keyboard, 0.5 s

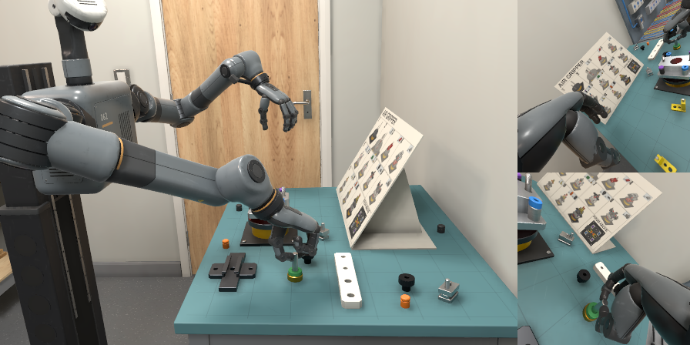R 55 422 790, 0 100 -1, 97 0 26, 1, tips 17 32 107, 25 54 109, 6 44 67, -13 40 59. L 41 245 1339, 0 100 0, -86 0 50, 60, tips 17 -8 124, 27 -84 125, 6 -85 125, -16 -85 121. Base. Camera 467, -2 28 96, 100 6 0

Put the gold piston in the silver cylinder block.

R> a20 r49 w21 q2 x1 middle 0 1 -3 ring 0 2 -2 L> x1
